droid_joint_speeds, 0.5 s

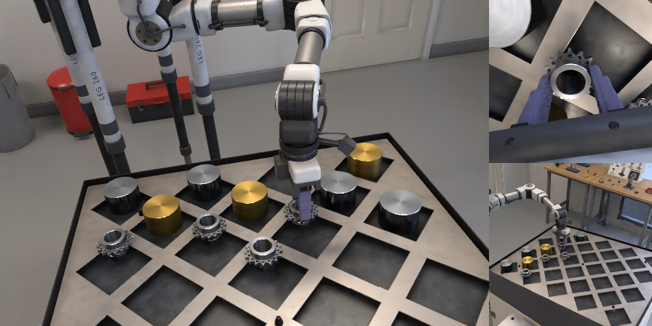R joints -55 95 91 102 88 81 68, 771 29 55, 11 -5 -99, 90 -41 12, 45. Torso joints 682. Base. Camera 1230 -342 676, -66 37 -65, 55 83 -8

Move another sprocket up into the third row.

[0.00, -0.01, 0.01, 0.00, 0.01, -0.01, 0.00, 0.43, 0.000, 0.000, 0.000, 0.000]
